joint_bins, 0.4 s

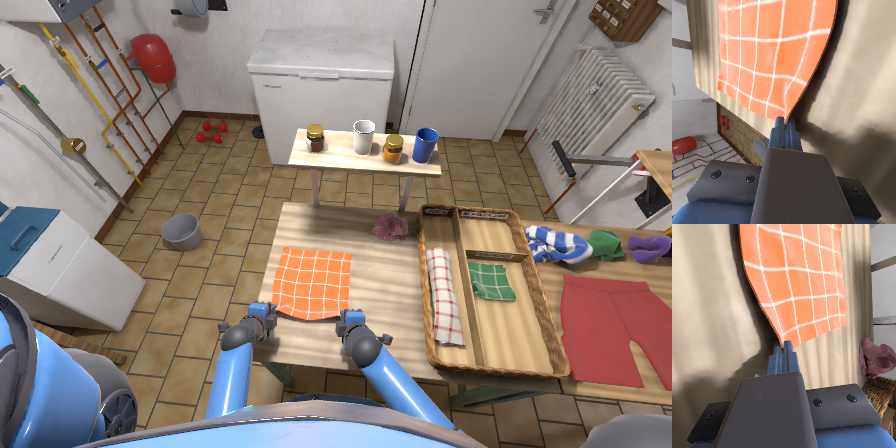R joints -42 -14 92 -20 -39 -42, 399 9 32, 61 26 -75, 78 0 63, 2. L joints 12 -25 100 18 -39 -113, 397 238 31, 63 -6 -78, -78 -1 -63, 2. Torso joints 801. Base. Head 6 54. Camera 102 7 917, 58 6 -81, 10 -99 0

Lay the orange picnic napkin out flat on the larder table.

127 128 127 127 129 130 43 128 127 128 128 129 128 43 128 128 128 128 128 128
